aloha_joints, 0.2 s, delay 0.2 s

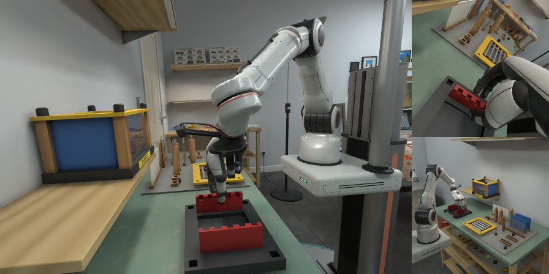R joints -42 34 87 -60 104 106, 532 272 80, 0 0 -100, 3 -100 0, 35, tips 21 38 176, 34 94 178, 9 95 178, -14 57 94, -30 56 84. Torso joints 505. Base. Camera 599 813 342, -7 -98 -18, -100 8 -5
[-0.735, 0.591, 1.516, -1.048, 1.816, 1.857, 0.26, 0.021, 0.038, 0.176, 0.034, 0.094, 0.178, 0.009, 0.095, 0.178, -0.014, 0.057, 0.094, -0.030, 0.056, 0.084, 0.505, 0.000, 0.000, 0.000]

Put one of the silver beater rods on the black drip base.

[-0.732, 0.545, 1.486, -1.094, 1.911, 1.773, 0.26, 0.021, 0.038, 0.177, 0.033, 0.095, 0.178, 0.009, 0.095, 0.178, -0.014, 0.057, 0.094, -0.030, 0.056, 0.084, 0.505, 0.000, 0.000, 0.000]
